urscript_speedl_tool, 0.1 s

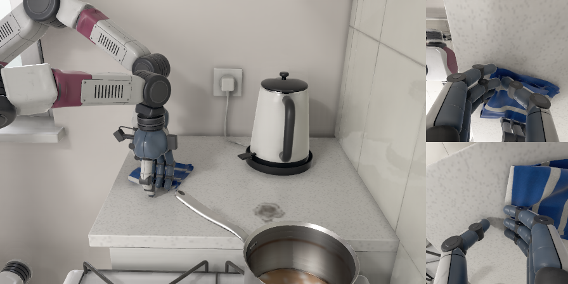R -134 487 821, 0 100 -3, 27 3 96, 22, tips 0 -21 145, 23 19 146, 0 19 146, -23 19 147. L -165 480 965, -7 100 0, 99 7 -8, 0, tips 0 16 144, 23 -10 145, 0 -2 141, -23 -10 146. Camera 1416, 0 41 91, 100 0 0

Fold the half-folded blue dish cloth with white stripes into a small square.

speedl(in_tool([0.000, 0.000, 0.000, 0.00, 0.00, 0.00]), a=5) # right
rq_move(211) # right
set_thumb([0.000, 0.000, 0.000]) # right
set_index([0.000, 0.000, 0.000]) # right
set_middle([0.000, 0.000, 0.000]) # right
set_ring([0.000, 0.000, 0.000]) # right
speedl(in_tool([0.005, -0.001, 0.000, 0.00, 0.00, 0.00]), a=5) # left
rq_move(255) # left
set_thumb([0.000, 0.000, 0.000]) # left
set_index([0.000, 0.000, 0.000]) # left
set_middle([0.000, 0.000, 0.000]) # left
set_ring([0.000, 0.000, 0.000]) # left
